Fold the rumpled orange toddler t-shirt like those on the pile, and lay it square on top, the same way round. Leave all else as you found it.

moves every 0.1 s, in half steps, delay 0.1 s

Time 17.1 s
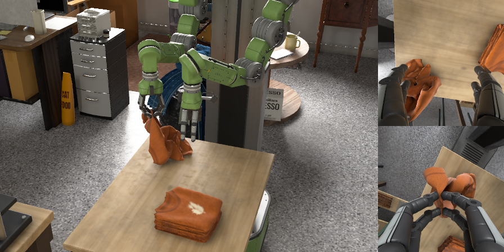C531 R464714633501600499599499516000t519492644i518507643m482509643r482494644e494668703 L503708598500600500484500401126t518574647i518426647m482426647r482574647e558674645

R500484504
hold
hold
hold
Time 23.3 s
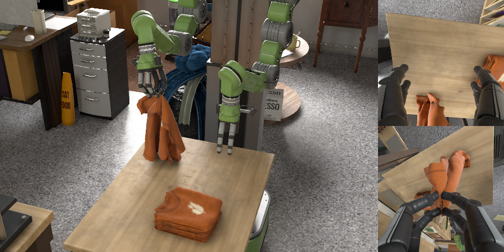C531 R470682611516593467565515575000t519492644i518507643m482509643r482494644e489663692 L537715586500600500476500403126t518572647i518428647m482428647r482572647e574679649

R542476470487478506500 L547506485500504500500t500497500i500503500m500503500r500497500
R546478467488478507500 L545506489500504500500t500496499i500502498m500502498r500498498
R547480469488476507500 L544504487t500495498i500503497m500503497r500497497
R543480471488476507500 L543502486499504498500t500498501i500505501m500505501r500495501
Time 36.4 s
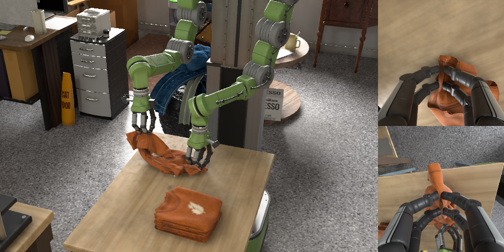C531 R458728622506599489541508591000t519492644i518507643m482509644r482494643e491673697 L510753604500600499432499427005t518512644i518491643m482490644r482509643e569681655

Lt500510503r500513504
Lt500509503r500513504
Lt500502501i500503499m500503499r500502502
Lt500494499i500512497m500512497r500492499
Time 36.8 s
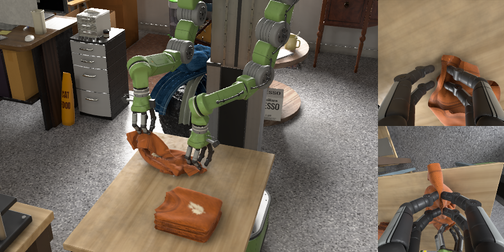C531 R458728622506599489541508591000t519492644i518507643m482509644r482494643e491673697 L511752604500600499432499427022t518518645i518479646m482480646r482516644e569681655

Lt500487496i500521492m500521492r500483494
Lt500485494i500522490m500522490r500480491
Lt500484493i500522489m500523488r500477489
Lt500488495i500516492m500519491r500481491
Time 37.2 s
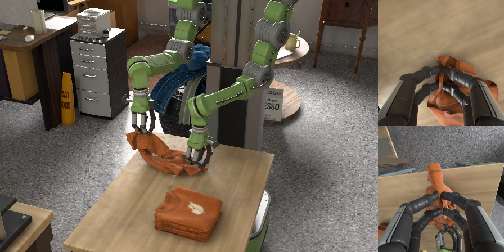C531 R458728622506599489541508591000t519492644i518507643m482509644r482494643e491673697 L510753604500600499432499427000t518509643i518493642m482491643r482508642e569681655

Lt500483492i500523488m500526486r500474486
Lt500482491i500526486m500529484r500472484
Lt500481490i500526485m500529483r500471483
Li500527484
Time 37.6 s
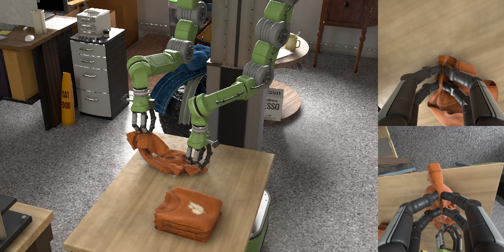C531 R458728622506599489541508591000t519492644i518507643m482509644r482494643e491673697 L510753604500600499432499427000t518509644i518494643m482491643r482508643e569681655

Lt500480489m500530482
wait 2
R503498501 L505494501500498500500
R504496500 L507482500500496500500
R506492499 L510466497500494500500r500470482
R508490498498498501500 L514454496500492500500
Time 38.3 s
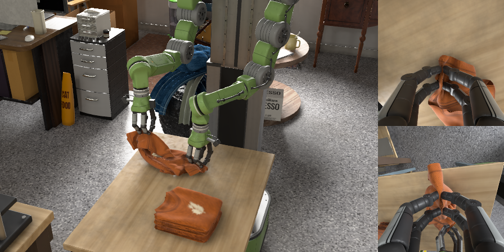C531 R459728622506599489541508591000t519492644i518507643m482509644r482494643e491673697 L511750604500600499433499426000t518509644i518494643m482491644r482508643e569681655

R511486495 L517448494500492500500
R513482494498498501500 L517448494498490501500
R514478492497498502500 L520450490497490502500
R515474491496498505500 L525452487494488501500
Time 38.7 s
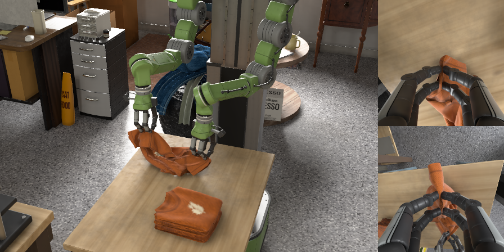C531 R460725621505599488540509591000t519492644i518507643m482509644r482494644e491673697 L514740602499600498438498422000t518509644i518494643m482491644r482507643e572682656

R515470491497498507500 L526452484492488502500
R514466489497498507500 L526454484493488504500
R517468490496498505500 L525454483491488505500
R517472490496498505500 L525456483490488503500
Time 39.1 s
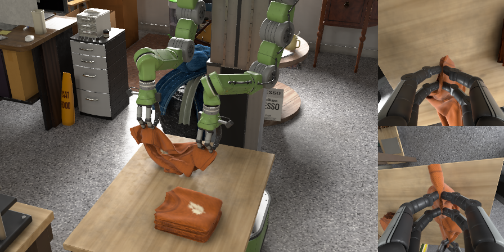C531 R463718618501599485538513592000t519492644i518507643m482509644r482494644e492672697 L519730599496600493445492417000t518509644i518494643m482491644r482507643e575682658

R517472490496498505500 L524454485492488502500
R517472490496498505500 L527454486493488504500
R520470490496496505500 L527454486493488504500
R520470490496496505500 L525454487493488504500
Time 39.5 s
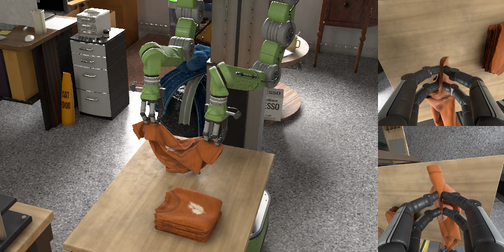C531 R467713616498598482536518592000t519491644i518507643m482509644r482494644e492671698 L525720595494599486453485413000t518509644i518494643m482491644r482507644e577682659

R520468490496498505500 L522454486492488502500
R518468491496498505500 L522454486490488503500
R516468492494498506500 L524456485491486505500
R515472491496498505500 L525460487493488504500
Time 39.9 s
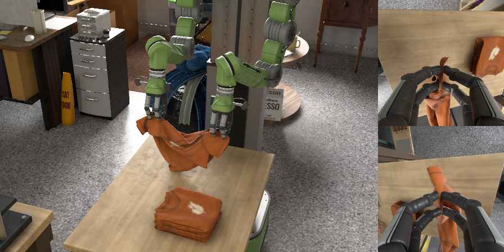C531 R470706613495598479533522592000t519491644i518507643m482509644r482494644e493670697 L529711592492598480461478410000t518509644i518494642m482491644r482507644e578682659

R514476492496500505500 L520464490494490501500
R512484493498498504500 L513472494497492502500
R505492497 L508484498497496502500
hold
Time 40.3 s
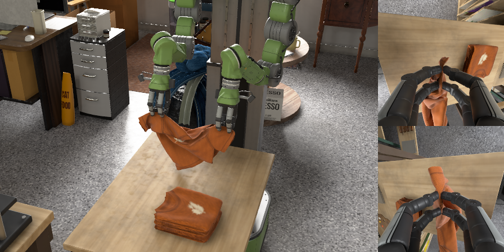C531 R473702611492597476532525592000t519491644i518507643m482509644r482494644e493669697 L533704590491597476468474409000t518509644i518494642m482491644r482507644e579681659

hold
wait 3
L499498503
hold
hold
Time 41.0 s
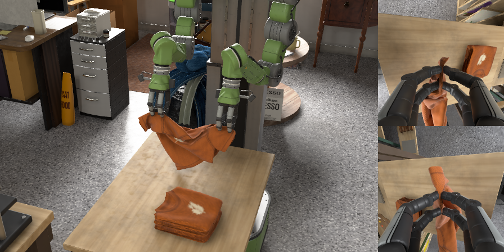C531 R473702611492597477532525592000t519491644i518507643m482509644r482494644e493669696 L533704590491596475468473409000t518509644i518494642m482491644r482507644e579681659

L501500502
hold
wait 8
R496504498500502500500 L501504495502498499500
R490512492502504499500 L503512486504496500500
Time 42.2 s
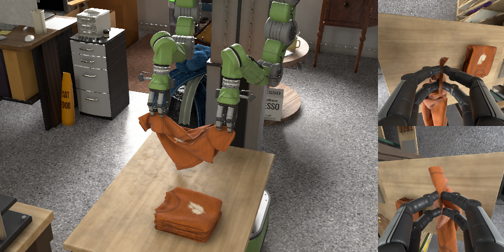C531 R472702611492597477532525592000t519491644i518507643m482509644r482494644e493669696 L533704590491596475468473409000t518509644i518494642m482491644r482507644e579681659

R484522486505506497500 L505520478506494499500
R479530480507508496500 L506524471506492499500
R478534476508508498500 L506526468506492499500
R480534475508508498500 L508528467507492500500
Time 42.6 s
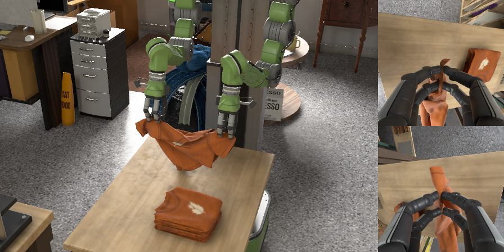C531 R469708608493598481537520591000t519491644i518507643m482509644r482494644e492669692 L534709584493598479472478406000t518509644i518494642m482491644r482507644e577681656

R478532476505508497500 L509528469507492500500
R478530479505508497500 L509530469506492499500
R478530479505508497500 L508530467506492499500
R479532478505508497500 L508532467508492498500
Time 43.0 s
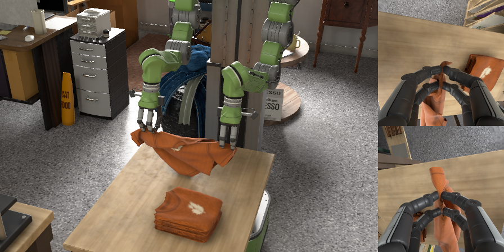C531 R464715602495599487542514590000t519491644i518507643m482509644r482494644e489670684 L535715577495599485477484404000t518509644i518494642m482491644r482507644e576680650

R479530478507508496500 L508530467507492500500
R479528480505508497500 L507528470507492500500
R482522485503506498500 L509522476504494500500
R485516491503504498500 L508514483503496498500
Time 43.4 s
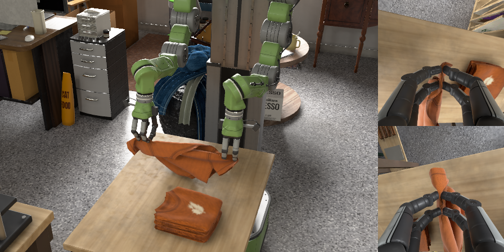C531 R460721598497600491547509588000t519492644i518507643m482509644r482494644e486669677 L536721571496599490482489402000t518509644i518494642m482491644r482507643e574678644

R492506498 L507506493
R497500502
hold
hold
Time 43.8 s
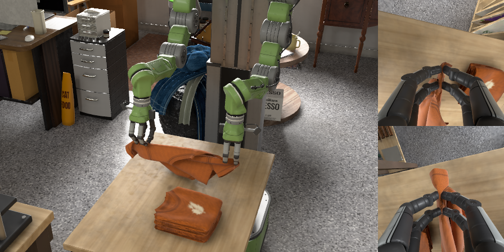C531 R458723596498600493549507587000t519492644i518507643m482509644r482494643e484669674 L537724568497600492484491402000t518509644i518494642m482491644r482507643e573677642

hold
hold
hold
hold
hold
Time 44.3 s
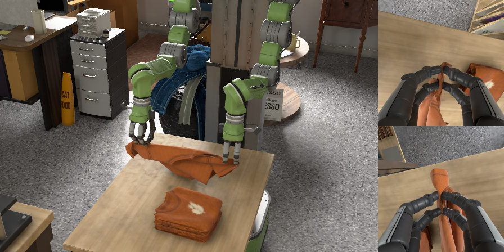C531 R458723596498600493549507587000t519492644i518507643m482509644r482494643e484669674 L537724568497600492484491402000t518509644i518494642m482491644r482507643e573678642

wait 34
Lm500531481
hold
hold
R498500497501500502500 L501500497
R495506489 L498504489
R493512481503500501500 L497510483502500499500
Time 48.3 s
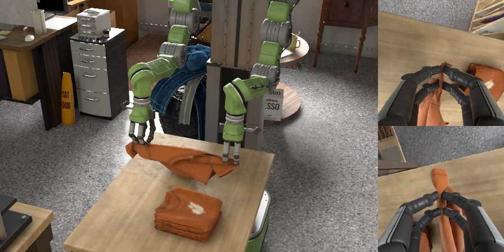C531 R458723596498600493549507587000t519492644i518507643m482509644r482494643e484669674 L537724568497600492484491402000t518509644i518494642m482491644r482507643e573677641

R493516476 L496512479503500498500
R491518473504500500500 L494516475503500498500
R492518475 L493516476503500498500
R492518475502500499500 L494516478
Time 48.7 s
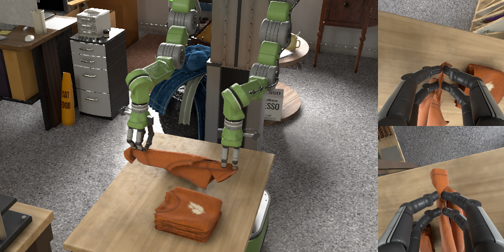C531 R457727591498600495549505587000t519492644i518507643m482509644r482494643e482667667 L536727564498600494484494401000t518509644i518494642m482491644r482507643e571675637

R490518476502500499500 L494514478502500499500
R488516477503500501500 L495516480502500499500
R488518477503500501500 L494514478502500499500
R490518476504500500500 L494516478503500498500
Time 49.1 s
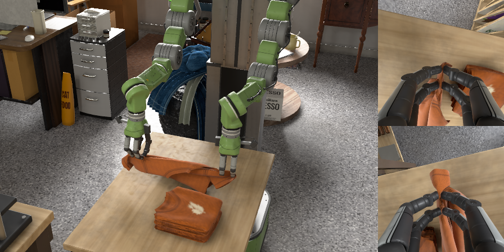C531 R455731585499600498549502587000t519492644i518507643m482509644r482494643e480664660 L534731559499600497484497401000t518509644i518494642m482491644r482507643e568672631

R491518473 L494516478
R491522477502500499500 L496518482502500499500
R492526484 L499520487
R495526491 L500522493
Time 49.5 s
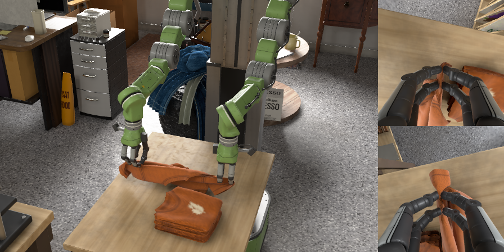C531 R453735580500600501549499587000t519492644i518507643m482509644r482495643e477660652 L533734555500600499484499401000t518509644i518494643m482491644r482507643e566668625

R499526498 L502526499
R501528506 L502526503
R503528510 L504522507
R508526521 L508520516
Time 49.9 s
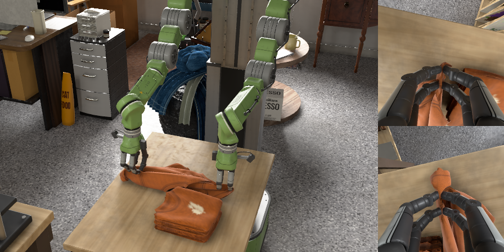C531 R452742578501600501549499587000t519492644i518507643m482509644r482495643e476659649 L532740553500600500484500401000t518509644i518494643m482491644r482507643e565666623

R512520530 L512518523500500500500
R513516537 L511516526
R510514536 L510516529
R509514534 L509516527
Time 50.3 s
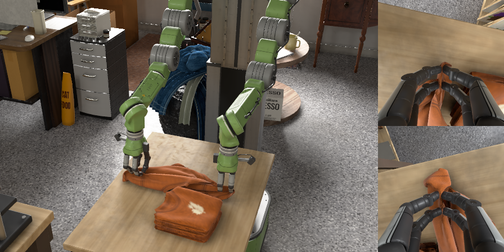C531 R454747583501600501549499587000t519492644i518507643m482509644r482495643e478663654 L533745557500600500484500401000t518509644i518494643m482491644r482507643e567669626

R509516534 L511518526
R511514533 L511518526
R510514531 L512518528
R508510525 L511514526
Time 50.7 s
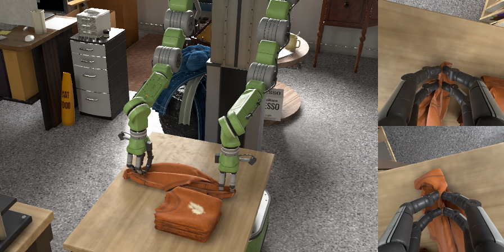C531 R456750589501600500549499587000t519492644i518507643m482509644r482495643e480668660 L535748562500600500484500401000t518509644i518494642m482491644r482507643e568672631

R505506520 L507510519
R503504512 L505504511
hold
hold
